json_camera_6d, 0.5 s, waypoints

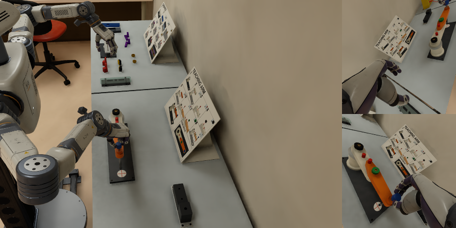R -213 119 1243, -5 72 69, 75 -43 50, 16, tips 15 31 124, 24 61 125, 6 62 125, -11 43 56, -22 42 51. L -338 -325 1593, -6 76 65, -91 -30 27, 65, tips 15 -7 125, 24 -87 126, 7 -87 126, -10 -41 66, -22 -39 60. Base. Camera 1119, 6 -76 -65
{"right": {"position": [-0.213, 0.119, 1.243], "rotation": [-0.659, -0.539, 0.525, 0.751, -0.429, 0.502], "gripper": 0.016, "thumb": [0.015, 0.031, 0.124], "index": [0.024, 0.061, 0.125], "middle": [0.006, 0.062, 0.125], "ring": [-0.011, 0.043, 0.056], "little": [-0.022, 0.042, 0.051]}, "left": {"position": [-0.338, -0.325, 1.593], "rotation": [-0.403, 0.580, -0.708, -0.913, -0.304, 0.272], "gripper": 0.065, "thumb": [0.015, -0.007, 0.125], "index": [0.024, -0.087, 0.126], "middle": [0.007, -0.087, 0.126], "ring": [-0.010, -0.041, 0.066], "little": [-0.022, -0.039, 0.060]}, "base": [0.000, 0.000, 0.000]}

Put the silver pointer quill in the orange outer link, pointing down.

{"right": {"position": [-0.216, 0.132, 1.255], "rotation": [-0.659, -0.538, 0.526, 0.751, -0.430, 0.501], "gripper": 0.000, "thumb": [0.015, 0.042, 0.121], "index": [0.023, 0.058, 0.124], "middle": [0.006, 0.056, 0.123], "ring": [-0.011, 0.043, 0.056], "little": [-0.021, 0.041, 0.051]}, "left": {"position": [-0.339, -0.325, 1.594], "rotation": [-0.403, 0.579, -0.708, -0.913, -0.303, 0.272], "gripper": 0.065, "thumb": [0.015, -0.006, 0.125], "index": [0.024, -0.087, 0.126], "middle": [0.007, -0.087, 0.125], "ring": [-0.010, -0.041, 0.065], "little": [-0.021, -0.039, 0.059]}, "base": [0.000, 0.000, 0.000]}
